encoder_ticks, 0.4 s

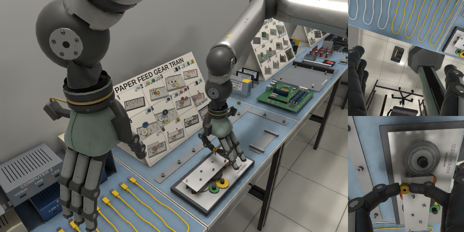R joints 99 20 -113 110 -68 1 9, 450 -69 866, -1 0 -100, -98 20 1, 10, tips 0 -17 130, 23 88 141, 0 11 130, -23 88 141. L joints -18 145 18 113 -56 42 -125, 474 341 1120, 0 0 -100, 0 -100 0, 126, tips 0 76 145, 23 -74 147, 0 -74 147, -23 -74 147. Torso joints 727. Base. Camera 233 533 1426, 44 -71 -55, -87 -49 -5
3169,2281,763,3297,1269,2062,2156,10,0,-17,130,23,88,141,0,11,130,-23,88,141,1842,3698,2257,3334,1414,2525,627,126,0,76,145,23,-74,147,0,-74,147,-23,-74,147,727,0,0,2048

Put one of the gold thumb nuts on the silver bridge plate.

3168,2282,762,3304,1271,2051,2161,0,0,-14,129,23,91,138,0,6,127,-23,90,139,1842,3698,2257,3334,1414,2525,627,126,0,76,145,23,-74,147,0,-74,147,-23,-74,147,727,0,0,2048
